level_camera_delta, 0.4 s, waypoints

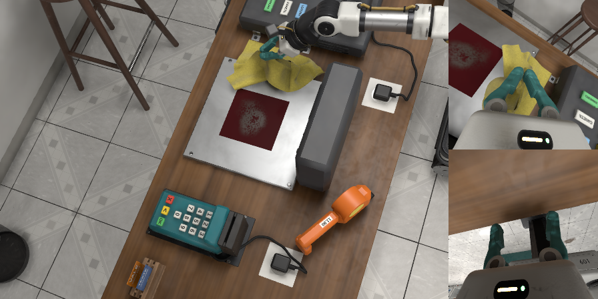R 392 1203 911, 0 100 0, 36 0 93, 72. L -65 1157 709, -77 64 1, 1 0 100, 1. Camera 1256, -13 92 37, 99 14 0

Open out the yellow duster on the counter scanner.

R500500500500500500500 L560545522494530456499
